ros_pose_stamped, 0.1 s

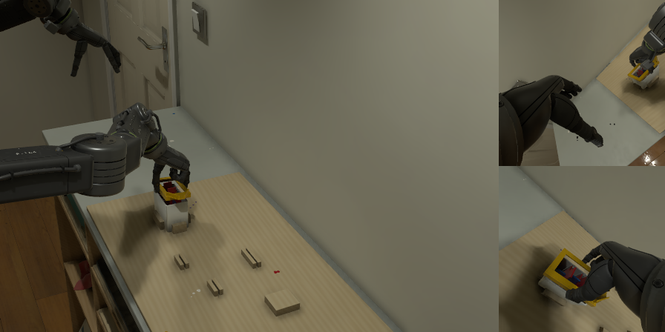R 545 181 964, -9 3 -100, 99 13 -9, 36, tips 13 6 105, 12 72 105, 5 38 53, -8 35 47, -18 35 43. L 420 385 1184, 0 0 -100, -100 0 0, 81, tips 13 10 103, 18 -89 104, 3 -90 105, -11 -90 102, -24 -88 86. Base. Camera 274 -1188 1767, 28 83 -48, 95 -31 1
right_pose: {position: {x: 0.5447, y: 0.1811, z: 0.9638}, orientation: {x: -0.660, y: -0.750, z: 0.019, w: 0.044}}
right_gripper: {position: 0.0363}
right_thumb: {thumb_x: 0.0128, thumb_y: 0.0060, thumb_z: 0.1046}
right_index: {index_x: 0.0125, index_y: 0.0722, index_z: 0.1055}
right_middle: {middle_x: 0.0052, middle_y: 0.0375, middle_z: 0.0529}
right_ring: {ring_x: -0.0082, ring_y: 0.0352, ring_z: 0.0474}
right_little: {little_x: -0.0183, little_y: 0.0348, little_z: 0.0429}
left_pose: {position: {x: 0.4196, y: 0.3845, z: 1.1845}, orientation: {x: 0.707, y: -0.707, z: 0.000, w: 0.001}}
left_gripper: {position: 0.0806}
left_thumb: {thumb_x: 0.0126, thumb_y: 0.0104, thumb_z: 0.1033}
left_index: {index_x: 0.0177, index_y: -0.0890, index_z: 0.1042}
left_middle: {middle_x: 0.0034, middle_y: -0.0895, middle_z: 0.1052}
left_ring: {ring_x: -0.0105, ring_y: -0.0901, ring_z: 0.1021}
left_little: {little_x: -0.0237, little_y: -0.0879, little_z: 0.0857}
base: {forward: 0.0000, left: 0.0000, turn_left: 0.000}

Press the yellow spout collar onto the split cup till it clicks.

right_pose: {position: {x: 0.5445, y: 0.1796, z: 0.9599}, orientation: {x: -0.661, y: -0.749, z: 0.019, w: 0.040}}
right_gripper: {position: 0.0209}
right_thumb: {thumb_x: 0.0138, thumb_y: 0.0241, thumb_z: 0.1028}
right_index: {index_x: 0.0138, index_y: 0.0546, index_z: 0.1037}
right_middle: {middle_x: 0.0052, middle_y: 0.0370, middle_z: 0.0535}
right_ring: {ring_x: -0.0082, ring_y: 0.0353, ring_z: 0.0473}
right_little: {little_x: -0.0180, little_y: 0.0348, little_z: 0.0428}
left_pose: {position: {x: 0.4197, y: 0.3846, z: 1.1843}, orientation: {x: 0.707, y: -0.707, z: 0.000, w: 0.001}}
base: {forward: 0.0001, left: -0.0002, turn_left: 0.000}
